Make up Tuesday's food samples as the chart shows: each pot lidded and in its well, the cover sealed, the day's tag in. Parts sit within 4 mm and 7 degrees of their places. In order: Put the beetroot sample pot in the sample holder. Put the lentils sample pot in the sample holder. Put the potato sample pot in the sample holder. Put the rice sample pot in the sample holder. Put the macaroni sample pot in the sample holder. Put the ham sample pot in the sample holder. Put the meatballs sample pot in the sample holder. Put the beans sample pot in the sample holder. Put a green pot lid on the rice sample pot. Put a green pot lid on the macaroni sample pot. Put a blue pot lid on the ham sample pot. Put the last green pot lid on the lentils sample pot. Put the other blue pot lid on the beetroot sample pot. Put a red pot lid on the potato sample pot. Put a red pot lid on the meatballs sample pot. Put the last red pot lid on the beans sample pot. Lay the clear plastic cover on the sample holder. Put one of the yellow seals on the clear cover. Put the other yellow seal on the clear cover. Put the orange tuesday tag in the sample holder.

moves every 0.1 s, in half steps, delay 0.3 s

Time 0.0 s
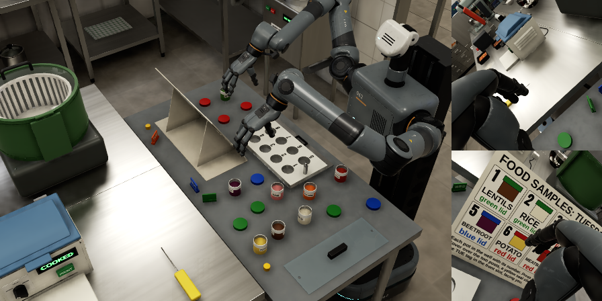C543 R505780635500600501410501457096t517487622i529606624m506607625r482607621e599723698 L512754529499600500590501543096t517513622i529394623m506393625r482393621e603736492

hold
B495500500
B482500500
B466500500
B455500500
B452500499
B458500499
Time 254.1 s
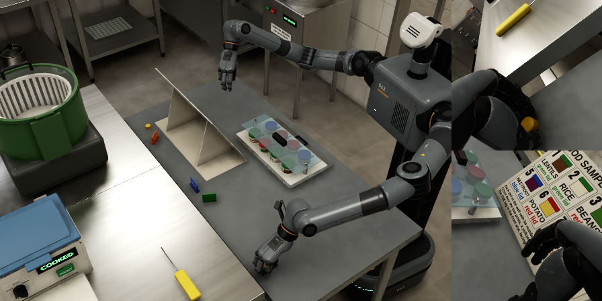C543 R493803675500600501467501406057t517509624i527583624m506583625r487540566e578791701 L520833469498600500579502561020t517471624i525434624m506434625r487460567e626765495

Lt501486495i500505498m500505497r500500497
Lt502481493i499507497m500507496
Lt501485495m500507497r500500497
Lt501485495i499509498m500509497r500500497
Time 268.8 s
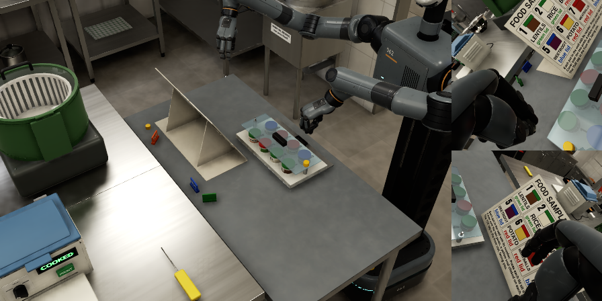C543 R493765675500600501467501406057t517509624i527583624m506583625r487540566e578754701 L561777568498600501600502510000t516456622i524448625m506452623r486457557e631702496

R532490457500490500500t500504500 L527482462500474500500t500521502m500480502r500502508
R535490452500488500500t500502500i500499500m500498499e511498510 L532478457500472500500i501487500r500501505
R535488450500488500500t501508499i500496500m500495499r500500498e512488515 L534478454500470500500
R536488449500486500500t500499500i500500501m500499500r500500501e509494510 L534478454500468500500
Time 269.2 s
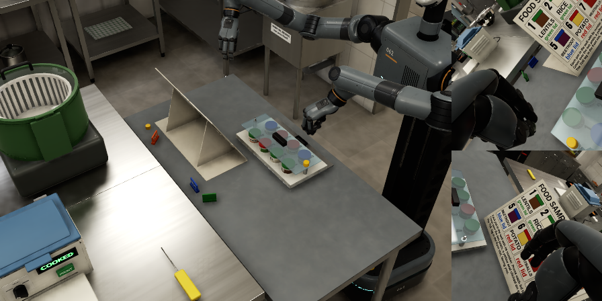C543 R496764671500600501470501405048t517514624i526578624m506578625r487540566e578755701 L564775564498600501598502519000t517458622i524443625m506445624r487459561e634701495

R536490449498486499500t500506500i500497500m500497500r500500499 L532478455499468498500
R536490449498488499500t500498500i500501500m500502500r500500501 L532478455498468499500
R535490450500488500500t500499500m500502500 L532478455498468499500
R536490449500486500500 L532478455500468500500
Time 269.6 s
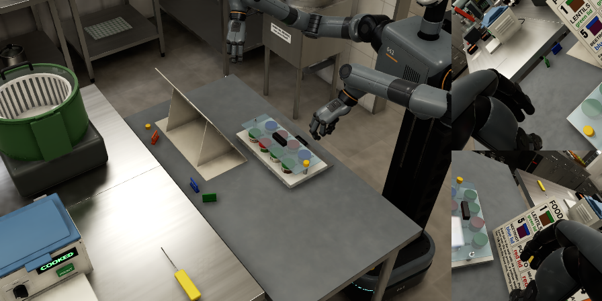C543 R503762660499600502479502402039t517519623i526575625m506574624r487540566e581755703 L571770555497600501592502540029t516476624i526431625m506430625r487460566e642698491

R538488449498486499500 L532476455500470500500
R536488449499488498500 L532476455499470498500
R535488452500488500500 L532478455499468498500
R535488452500486500500 L532480455499468498500
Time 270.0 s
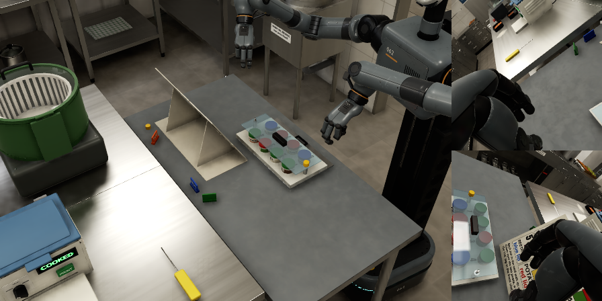C543 R511760650499600501489501401041t517518623i526576625m506576624r487540566e580756703 L577766545498600500579502561030t516477624i526430625m506430625r487460566e650696489

R535490450498486501500 L532480457500468500500
R536488447498488499500 L532478455500468500500
R538486449499488498500 L532478455499470498500
R536488454500488500500 L530480457499472498500
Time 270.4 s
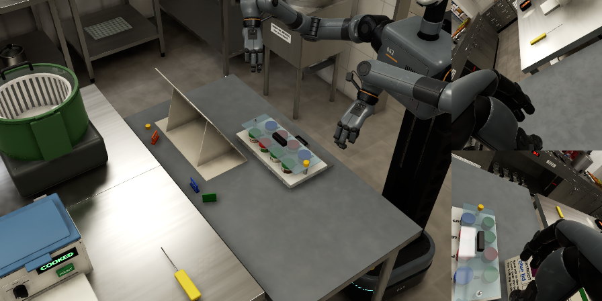C543 R519757639499600501498501400042t517518623i526576625m506576624r487540566e579757701 L584761535498600500563501578030t516477624i526430625m506430625r487460566e658695487

R530492457500490500500 L525484462499474498500
R523496467500492500500 L519486470498480499500
R517496477498494501500 L515488478498484501500
R509498487 L510494489
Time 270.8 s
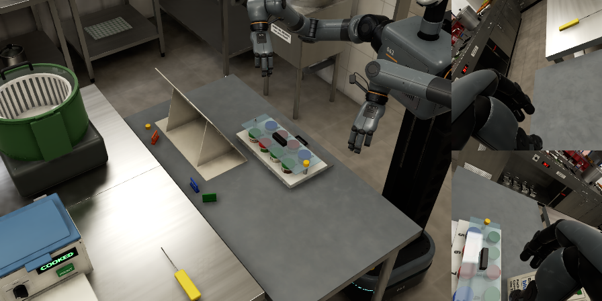C543 R526755628500600501508501400042t517518623i526576625m506576624r487540566e576757698 L591756525498600500544501590030t516477624i526430625m506430625r487460566e667695486

R503498495 L503498497
hold
L500500500
R500500500
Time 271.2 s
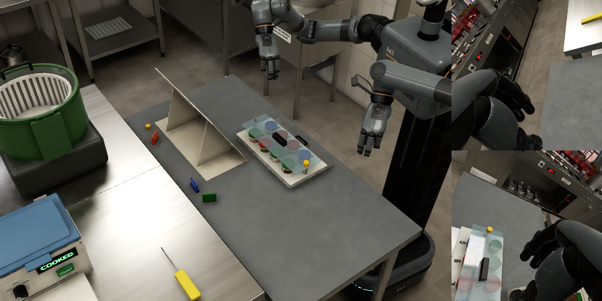C543 R530754622499600501512501401042t517518623i526576625m506576624r487540566e575757696 L594754520498600499533502594030t516477624i526430625m506430625r487460566e671695486

hold
B500500499
B501500494
B501500485
B502500474
R499500502 B503500465
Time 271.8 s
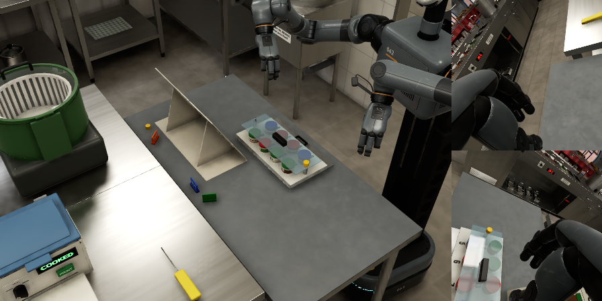C543 R530754622499600500512500401042t517518623i526576625m506576624r487540566e575757696 L594754520498600499533502594030t516477624i526430625m506430625r487460566e671695486

R499500504 B504500457
R499500504 L497500503 B505500449
B505500443
B506500437
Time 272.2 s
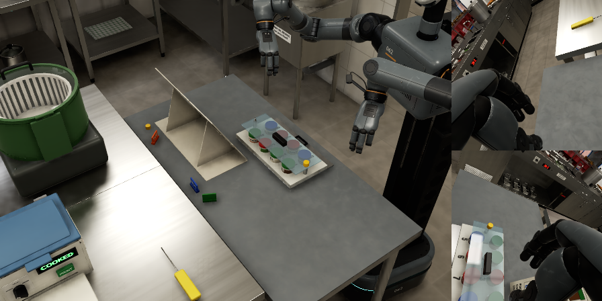C543 R531754631499600501506501400042t517518623i526576625m506576624r487540566e580757702 L588754524498600499539502592030t516477624i526430625m506430625r487460566e662695486

B506500432
R501500502 L501498502 B507500426
B507499421
B508499419
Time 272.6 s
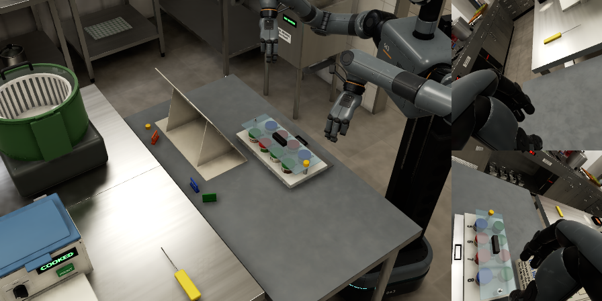C543 R534754653500600501489501401042t517518623i526576625m506576624r487540566e594757715 L572754538498600499554502584030t516477624i526430625m506430625r487460566e639695488

B508499418
B508499417
R502500499 B507499416
B507499417
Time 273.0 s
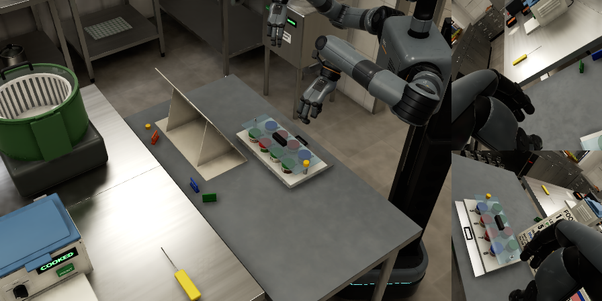C543 R544754681500600501467500406042t517518623i526576625m506576624r487540566e617757728 L555754561498600500572502570030t516477624i526430625m506430625r487460566e608695497

B507499419
B507499424
B507499428
B506499434
